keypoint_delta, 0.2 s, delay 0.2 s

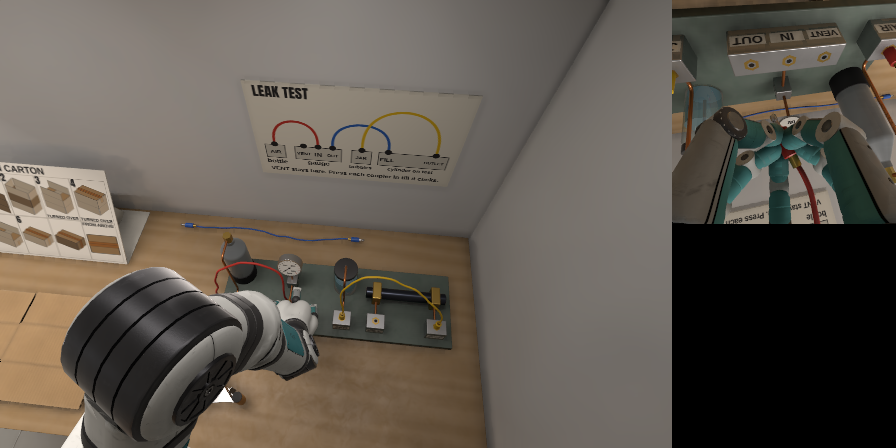R -105 889 318, -13 78 62, -45 -60 66, 15, tips 0 -13 142, 9 -3 140, 13 10 143, -13 10 143, -10 -3 140. Base. Camera 1069, 0 85 53, 100 0 0

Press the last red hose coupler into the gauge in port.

R496534506468474525486486504t500502499i497501498m491496495r509495495l504501498 B500500500
